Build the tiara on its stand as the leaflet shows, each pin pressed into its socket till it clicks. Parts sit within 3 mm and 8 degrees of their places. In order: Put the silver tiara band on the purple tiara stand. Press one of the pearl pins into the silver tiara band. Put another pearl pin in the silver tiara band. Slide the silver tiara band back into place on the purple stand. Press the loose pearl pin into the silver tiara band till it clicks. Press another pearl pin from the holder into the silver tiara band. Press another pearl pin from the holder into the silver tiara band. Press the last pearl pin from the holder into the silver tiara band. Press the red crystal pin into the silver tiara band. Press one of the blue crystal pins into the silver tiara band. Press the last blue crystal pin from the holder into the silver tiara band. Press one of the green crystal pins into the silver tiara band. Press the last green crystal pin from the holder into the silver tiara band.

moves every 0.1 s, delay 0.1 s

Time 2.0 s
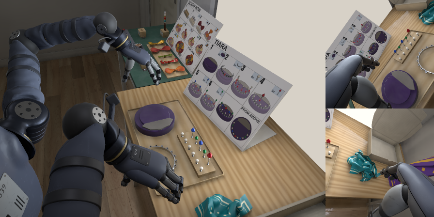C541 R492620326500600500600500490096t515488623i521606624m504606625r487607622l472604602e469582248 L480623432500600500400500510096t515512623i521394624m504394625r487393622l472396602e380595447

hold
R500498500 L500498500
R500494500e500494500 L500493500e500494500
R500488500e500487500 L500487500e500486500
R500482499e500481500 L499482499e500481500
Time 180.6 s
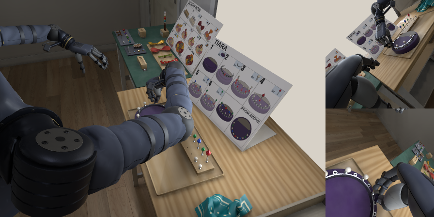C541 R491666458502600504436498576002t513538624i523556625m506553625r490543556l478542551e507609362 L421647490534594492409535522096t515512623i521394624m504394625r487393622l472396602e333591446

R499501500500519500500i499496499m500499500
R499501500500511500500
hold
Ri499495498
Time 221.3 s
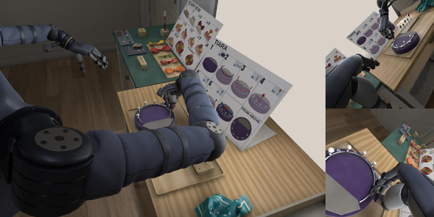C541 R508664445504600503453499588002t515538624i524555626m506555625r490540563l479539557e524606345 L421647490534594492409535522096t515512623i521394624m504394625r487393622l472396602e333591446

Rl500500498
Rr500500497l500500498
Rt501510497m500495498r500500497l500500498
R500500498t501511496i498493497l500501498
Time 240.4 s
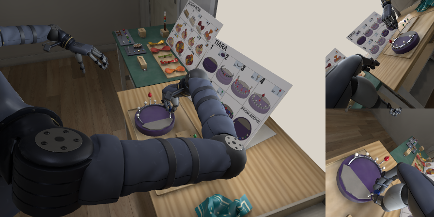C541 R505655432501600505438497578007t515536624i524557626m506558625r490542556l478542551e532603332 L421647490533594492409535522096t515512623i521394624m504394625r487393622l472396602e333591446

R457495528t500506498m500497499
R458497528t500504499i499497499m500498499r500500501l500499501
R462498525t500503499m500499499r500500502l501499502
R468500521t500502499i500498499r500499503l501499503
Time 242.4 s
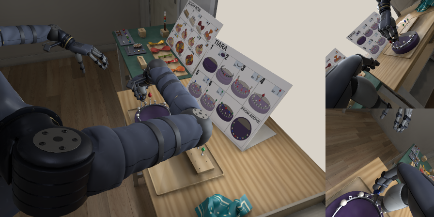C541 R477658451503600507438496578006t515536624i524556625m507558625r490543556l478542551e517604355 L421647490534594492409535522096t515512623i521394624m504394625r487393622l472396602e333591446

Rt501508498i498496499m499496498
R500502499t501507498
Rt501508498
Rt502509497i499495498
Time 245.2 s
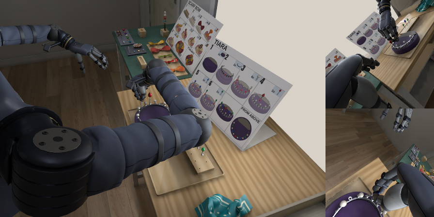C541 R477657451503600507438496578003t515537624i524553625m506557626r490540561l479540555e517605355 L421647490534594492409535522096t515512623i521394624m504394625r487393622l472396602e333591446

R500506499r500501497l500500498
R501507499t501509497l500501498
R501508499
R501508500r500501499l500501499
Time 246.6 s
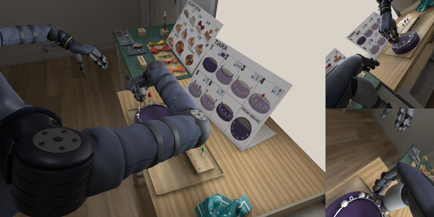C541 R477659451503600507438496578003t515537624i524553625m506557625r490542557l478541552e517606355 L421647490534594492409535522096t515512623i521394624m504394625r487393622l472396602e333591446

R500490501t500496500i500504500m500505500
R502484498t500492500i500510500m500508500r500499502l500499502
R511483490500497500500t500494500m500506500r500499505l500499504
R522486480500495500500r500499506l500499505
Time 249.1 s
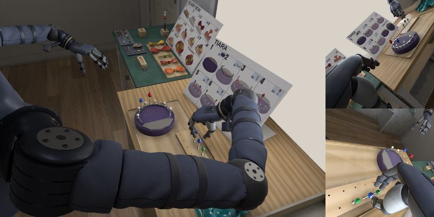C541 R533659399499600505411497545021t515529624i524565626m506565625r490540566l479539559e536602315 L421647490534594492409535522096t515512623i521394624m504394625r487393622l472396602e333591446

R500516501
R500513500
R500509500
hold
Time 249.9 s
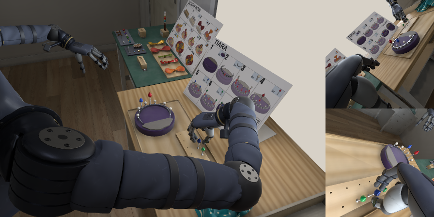C541 R533666400499600505411497545017t515530624i524563626m506563625r490540566l479539559e535605316 L421647490534594492409535522096t515512623i521394624m504394625r487393622l472396602e333591446

Rt500502500i500498500m500499500
Rt500506498i500497499m500498499r500501499l500500499
R500500500t500503500i500498500m500498500r500501500l501500500
Rt500503499i500497499m500498499
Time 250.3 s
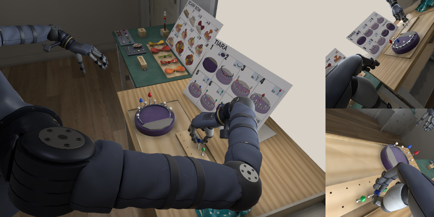C541 R533666400499600505411497545009t515534624i524558625m506560625r490540565l479539559e535605316 L421647490534594492409535522096t515512623i521394624m504394625r487393622l472396602e333591446

Rt500506499i499496499m500496499r500500499l500500499
Rt501509497i499495498m500495498r500500497l500500497
Ri499496499
Rt501509497i499495499m499495498r500500497l501500497
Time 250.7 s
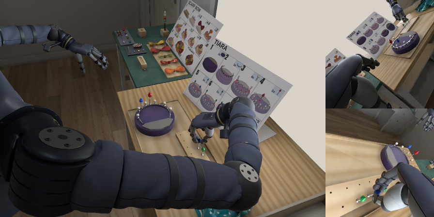C541 R533666400499600505411497545007t515535624i524556625m507559625r490541564l479539557e535605316 L421647490534594492409535522096t515512623i521394624m504394625r487393622l472396602e333591446

Rr500500497
Rl500500498
R500499500r500500497l500500498
R500493500
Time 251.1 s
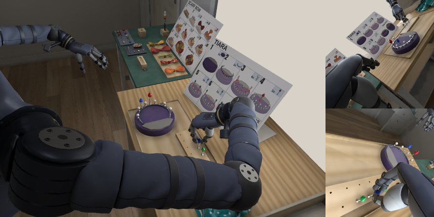C541 R533666400499600505411497545006t515536624i524556626m506558625r490541560l479539554e535605316 L421647490534594492409535522096t515512623i521394624m504394625r487393622l472396602e333591446

R500484501t500509497r500501497l500501498
R497473505500501500500
R493465511500503500500e506485503
R486464522500506500500r500501498l500501499
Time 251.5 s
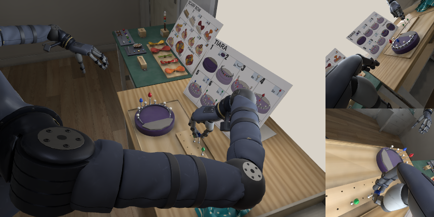C541 R532657401499600505411497546006t515536624i524556626m506558625r490541557l479540552e536603316 L421647490533594492409535522096t515512623i521394624m504394625r487393622l472396602e333591446

R479468532499509500500
R474476539499511501500
R471484543500511501500
R471492545501512500500e491495532
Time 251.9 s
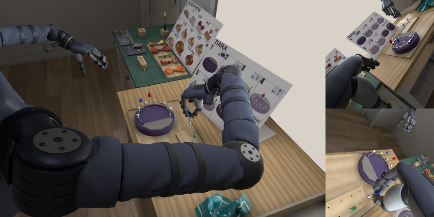C541 R523645416499600504418497558006t515536624i524556626m506558625r490542556l479541551e536598323 L421647490534594492409535522096t515512623i521394624m504394625r487393622l472396602e333591446

R470497545500512499500
R470501545500512499500
R470505545501512500500
R472509544501512500500
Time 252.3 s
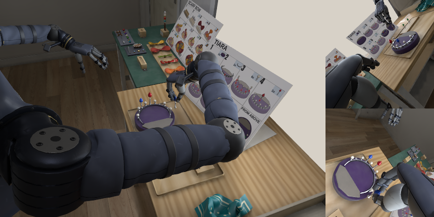C541 R510644436500600504430497571006t515536624i523556626m506558625r490542556l479541551e531597338 L421647490533594492409535522096t515512623i521394624m504394625r487393622l472396602e333591446

R473513542500512500500
R476516536500510499500e479502530
R481517528501507499500t499508498r499501500
R489516517501505499500
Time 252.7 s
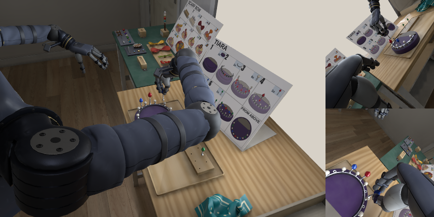C541 R499650453501600503442498582006t515536624i523556626m506558625r490542556l479541551e521598353 L421647490533594492409535522096t515512623i521394624m504394625r487393622l472396602e333591446

R495514507
R499510502501501500500
R499505500t500506498i500498499m500496499
R500502500t500505499m500497499
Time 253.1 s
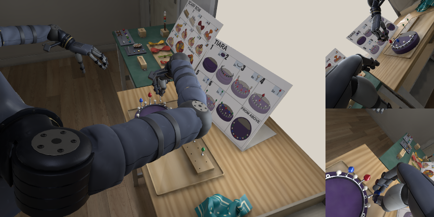C541 R497655457501600504445497584006t515536624i523555625m506558625r490543556l478541551e517601358 L421647490534594492409535522096t515512623i521394624m504394625r487393622l472396602e333591446

R500501501t500504499i500499499r500500501l500500501
R500501501t499503499r500499502l500500502
Rm501497499r500499503l500499502
R500500499t500503499i500499500l501499502
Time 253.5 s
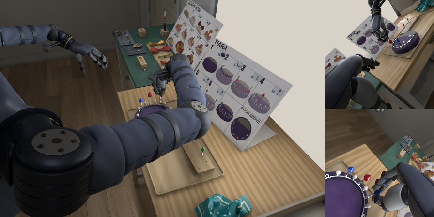C541 R497656457501600504445497584007t514535624i524555625m506559625r490542558l478541553e517601358 L421647490534594492409535522096t515512623i521394624m504394625r487393622l472396602e333591446

Rt500506498m500496498
Rt500507498i499498500r500500499l501500500
R500502499501500499500l500501499
R500504498503500499500t500506498i499498499r500501498
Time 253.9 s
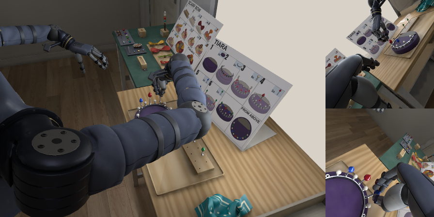C541 R497656457501600505445497583006t514535624i524555625m506559625r490542559l479540554e517601358 L421647490534594492409535522096t515512623i521394624m504394625r487393622l472396602e333591446

R500505498502500499500
R500505500t500505498
R500504501t501507498m500495498l500500499
R500504501t501508498i499497499r500500499
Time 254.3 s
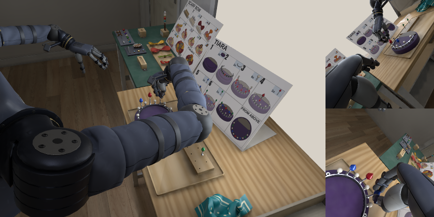C541 R497658457502600507445496583006t514535624i523555625m506559625r490543558l478541553e517602356 L421647490534594492409535522096t515512623i521394624m504394625r487393622l472396602e333591446

Rt501508498i499496499
Rr500500499l500500499
Rt500504499m500497499
Rt500502499
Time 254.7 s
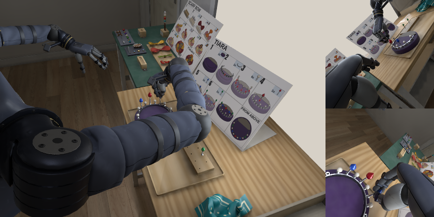C541 R497659457502600507445496583000t516540623i523553624m506556624r490543557l478541551e517603357 L421647490534594492409535522096t515512623i521394624m504394625r487393622l472396602e333591446

Rt500501500i501500500m500499500
R501498499502500501500t500499500i501501500r500500501l501500501
R502496497504500502500t500499501r500499503l501499503
R502496496507500503500t500498501i500502501m500499500r500499504
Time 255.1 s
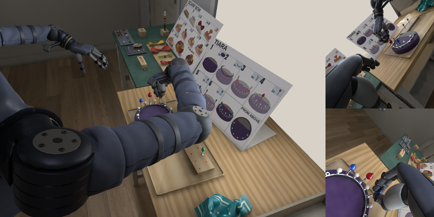C541 R497658457501600509445494583001t516539623i524553624m506557625r490543557l479541552e517603356 L421647490534594492409535522096t515512623i521394624m504394625r487393622l472396602e333591446

R501498496508500504500m500501500r500499504l500499503
R501499497505500503500i500500501m500499500r500499503l500499503
Ri500499500r500499502
Ri500502500m500501500r500499502l500500502
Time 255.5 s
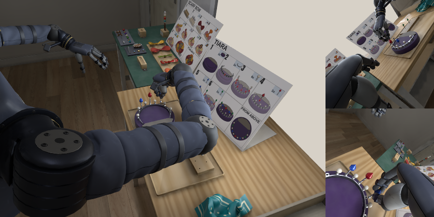C541 R497657455497598517445484582003t516537624i524554626m506556625r490541562l479540556e520606351 L421647490534594492409535522096t515512623i521394624m504394625r487393622l472396602e333591446

Ri500499500m500499500r500500502
R500500500499500501500i500501500m500501500l500500501
R500500501496500503500i500502500
R500500503494500504500r500500501
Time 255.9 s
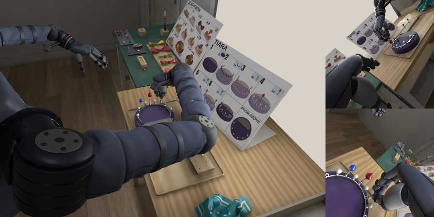C541 R497657456496599516446485583003t516537624i524555626m506557625r490541564l479540557e520606351 L421647490534594492409535522096t515512623i521394624m504394625r487393622l472396602e333591446

R500501504493500504500l500500501
R500502503494500503500
R500501501496500501500
hold
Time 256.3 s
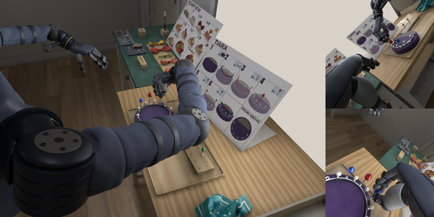C541 R497658457491599507446489584005t516537624i524557626m506557625r490541565l479540558e516605356 L421647490534594492409535522096t515512623i521394624m504394625r487393622l472396602e333591446

R500499500500500500500
R500500500
Rt500502500i500495500m500498500
Rt500506498i499493499m500496499r500500499l500500499
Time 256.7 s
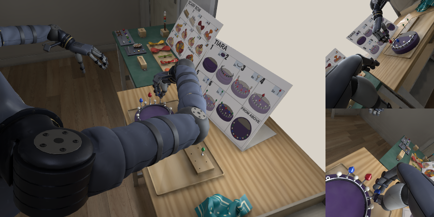C541 R497658457491599506446490584005t516537624i524557626m506557625r490541565l479540558e516605357 L421647490534594492409535522096t515512623i521394624m504394625r487393622l472396602e333591446

Rt499504500i500494499m500495500r500500502l500499501
Rt500502499i500498499m500499499r500500501
Rt501506498i499497499m500498498r500500499l500500499
Ri499499499r500500497l500500497
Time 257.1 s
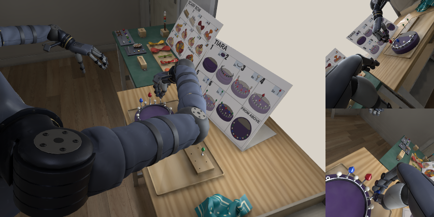C541 R497658457491599506446490584001t515538624i524553625m506556625r490541566l479539559e516605357 L421647490534594492409535522096t515512623i521394624m504394625r487393622l472396602e333591446

Rm500497499r500500497
Ri500498499r500500497l500500498
R501498500499500502500r500500497l500501498
R502497500499500505500
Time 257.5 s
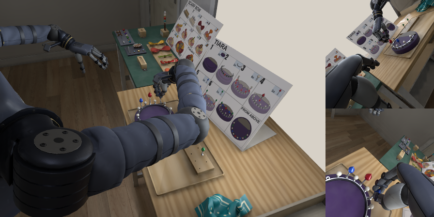C541 R497658457490599506446490584000t515539624i524553625m507556625r490541562l479539556e516605357 L421647490534594492409535522096t515512623i521394624m504394625r487393622l472396602e333591446

R502498500498500507500r500501498l500501498
R502500499498500507500
hold
R500500500499500501500
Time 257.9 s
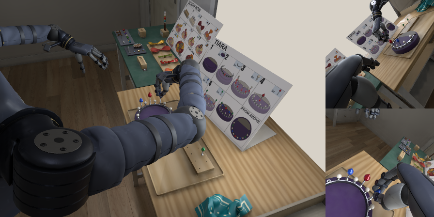C541 R498657457481598503448487584000t516539624i524553625m507556625r490541559l479540553e514605358 L421647490534594492409535522096t515512623i521394624m504394625r487393622l472396602e333591446

hold
hold
R500501500e500497500
R500502500
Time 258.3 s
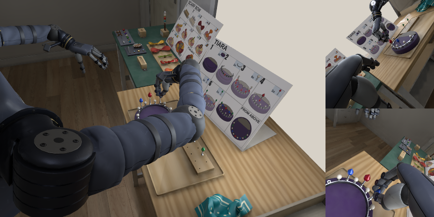C541 R497657457481598503447488584000t516539624i524553625m507556625r490542559l479540553e514605359 L421647490534594492409535522096t515512623i521394624m504394625r487393622l472396602e333591446

R500503501
R499503501m499496498l500501500
hold
R500501500
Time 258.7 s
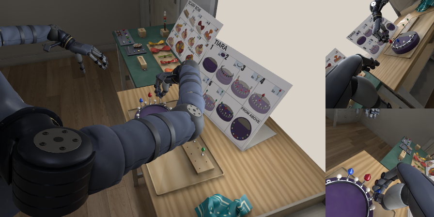C541 R497658457481598503447488584000t516540624i524553625m506556625r490542559l479541553e513605359 L421647490534594492409535522096t515512623i521394624m504394625r487393622l472396602e333591446

hold
hold
R501502498t501506498i499497499m500496498r500500499
R501502497t500505499m500497499l500500499
